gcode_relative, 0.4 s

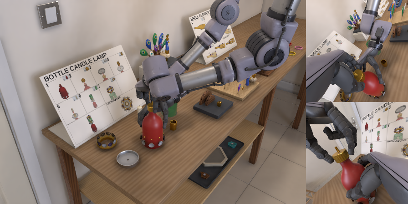R 381 43 90, 22 83 -50, 97 -26 0, 73, tips 15 5 125, 25 93 127, 5 93 125, -15 90 121, -37 90 109. L 384 47 178, -1 1 -100, -18 98 1, 39, tips 16 -20 124, 23 -74 125, 5 -74 125, -11 -40 62, -27 -38 55. Base. Camera 456 899 742, -7 -84 -54, -100 9 -1

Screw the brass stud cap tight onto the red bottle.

T1 G91 G1 X0.0 Y0.0 Z0.0 A0.0 B0.0 C0.0 S58.3
T2 G91 G1 X-0.2 Y-0.4 Z0.4 A-0.1 B0.0 C28.2 S16.5
T2 M100 (thumb) -0.1 -7.5 -0.8
T2 M100 (index) -0.6 5.8 -0.4
T2 M100 (middle) 0.0 5.7 -0.7
T2 M100 (ring) 0.0 0.0 2.0
T2 M100 (little) 0.0 0.0 2.0
